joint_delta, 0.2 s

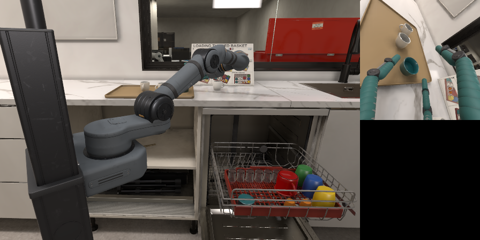R joints 4 -12 54 47 31 119 -53, 615 322 801, -29 91 -30, -8 29 95, 109. Torso joints 590. Base. Camera -113 -624 958, 55 77 -33, 81 -58 0

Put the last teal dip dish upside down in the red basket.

R498502499509513486500500 B500500500
